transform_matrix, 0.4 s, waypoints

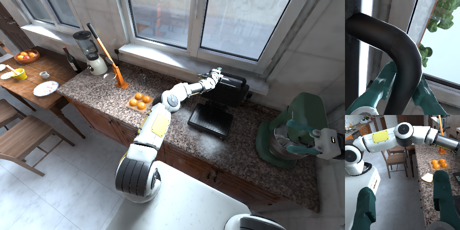R 347 -192 538, -6 99 -12, 99 7 9, 72. L 809 110 368, 99 -9 -14, 14 0 99, 9. Camera 12 33 903, 54 27 -80, 45 -89 0
right matrix: -0.103 0.993 -0.062 0.347 0.116 0.074 0.990 -0.192 0.988 0.095 -0.123 0.538; gripper: 0.072
left matrix: 0.092 0.142 0.986 0.809 0.996 -0.003 -0.093 0.110 -0.010 0.990 -0.142 0.368; gripper: 0.009

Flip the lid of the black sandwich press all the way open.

right matrix: -0.105 0.993 -0.063 0.346 0.116 0.075 0.990 -0.192 0.988 0.097 -0.123 0.538
left matrix: 0.083 0.115 0.990 0.835 0.996 0.001 -0.084 0.110 -0.010 0.993 -0.114 0.370; gripper: 0.000
